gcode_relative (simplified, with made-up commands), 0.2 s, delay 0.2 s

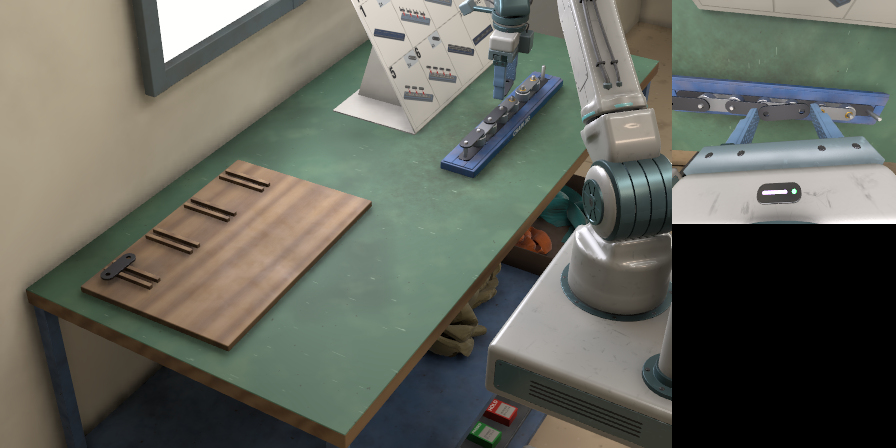R 457 -465 87, 0 0 -100, 16 -99 0, 74. Base. Camera -254 1257 1058, 44 -69 -58, -85 -53 -2

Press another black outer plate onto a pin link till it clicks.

G91 G1 X-2.1 Y-7.1 Z-2.5 A-0.1 B0.1 C-2.1 S63.9
